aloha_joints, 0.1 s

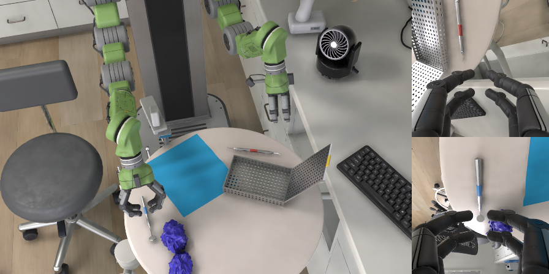R joints -2 38 38 41 149 105 53, 771 -169 52, 50 5 -87, -10 99 0, 19, tips 18 -18 131, 18 18 130, -18 18 130, -18 -18 130. L joints 10 -12 81 68 61 -149 34, 546 278 85, 40 7 -91, -88 32 -36, 18, tips 18 17 147, 18 -17 146, -18 -17 146, -18 17 146. Torso joints 584. Camera 1528 -74 1345, -60 7 -80, 18 98 -5
[0.169, -0.212, 1.416, 1.191, 1.065, -2.605, 0.587, 0.14, 0.018, 0.017, 0.147, 0.018, -0.017, 0.146, -0.018, -0.017, 0.146, -0.018, 0.017, 0.146, -0.027, 0.657, 0.662, 0.717, 2.605, 1.829, 0.930, 0.15, 0.018, -0.018, 0.131, 0.018, 0.018, 0.130, -0.018, 0.018, 0.130, -0.018, -0.018, 0.130, 0.584]

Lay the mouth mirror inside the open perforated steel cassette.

[0.169, -0.212, 1.415, 1.192, 1.064, -2.605, 0.587, 0.14, 0.018, 0.017, 0.147, 0.018, -0.017, 0.146, -0.018, -0.017, 0.146, -0.018, 0.017, 0.146, -0.027, 0.642, 0.647, 0.727, 2.619, 1.796, 0.933, 0.15, 0.018, -0.018, 0.130, 0.018, 0.018, 0.130, -0.018, 0.018, 0.130, -0.018, -0.018, 0.130, 0.584]
